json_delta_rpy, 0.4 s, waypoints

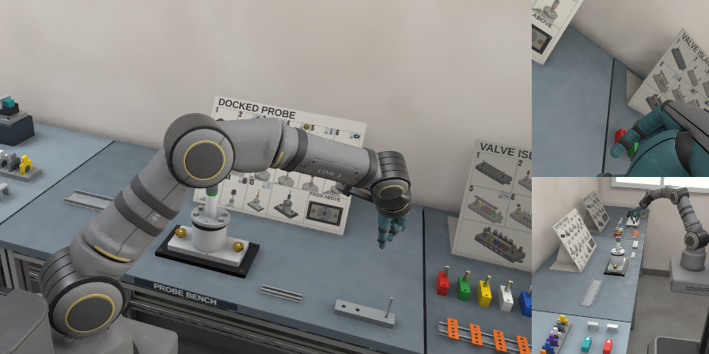R 429 -425 1039, 0 0 -100, 90 -44 -1, 10, tips 13 23 104, 13 56 105, 5 37 62. Base. Camera -407 -352 1592, 86 19 -48, 26 -96 9

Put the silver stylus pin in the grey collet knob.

{"arm": {"position": {"x": -9.4, "y": -51.2, "z": -83.6}, "rotation": {"roll": -0.4, "pitch": 0.0, "yaw": 0.8}, "thumb": {"thumb_x": 0.1, "thumb_y": -0.4, "thumb_z": 0.1}, "index": {"index_x": -0.2, "index_y": 0.5, "index_z": -0.2}, "middle": {"middle_x": 0.0, "middle_y": 0.0, "middle_z": 0.1}}, "base": {"forward": -0.2, "left": -0.1, "turn_left": 0.0}}
